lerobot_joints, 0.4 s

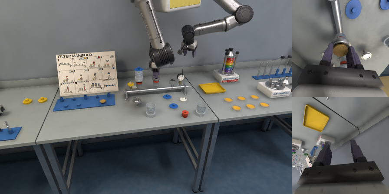R joints -57 23 -38 135 -42 -92 123, -10 -209 280, 9 -41 -91, 98 21 0, 53. L joints -31 2 -41 106 -19 -81 76, 101 11 156, 0 0 -100, -58 82 0, 38. Torso joints 683. Base. Camera -734 921 732, 61 -59 -52, -70 -71 -1
{"right_j1.pos": -57.4, "right_j2.pos": 22.9, "right_j3.pos": -38.1, "right_j4.pos": 135.4, "right_j5.pos": -42.3, "right_j6.pos": -91.9, "right_j7.pos": 123.4, "right_grip.pos": 57, "left_j1.pos": -31.3, "left_j2.pos": 1.6, "left_j3.pos": -41.0, "left_j4.pos": 106.0, "left_j5.pos": -18.9, "left_j6.pos": -80.9, "left_j7.pos": 75.6, "left_grip.pos": 41, "t1.pos": 683.4, "forward.pos": 0.0, "left.pos": 0.0, "turn_left.pos": 0.0}

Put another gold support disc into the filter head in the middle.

{"right_j1.pos": -57.4, "right_j2.pos": 22.9, "right_j3.pos": -38.1, "right_j4.pos": 135.4, "right_j5.pos": -42.4, "right_j6.pos": -91.9, "right_j7.pos": 123.4, "right_grip.pos": 57, "left_j1.pos": -31.2, "left_j2.pos": 1.6, "left_j3.pos": -40.9, "left_j4.pos": 105.6, "left_j5.pos": -18.9, "left_j6.pos": -80.6, "left_j7.pos": 75.6, "left_grip.pos": 0, "t1.pos": 683.4, "forward.pos": 0.0, "left.pos": 0.0, "turn_left.pos": 0.0}
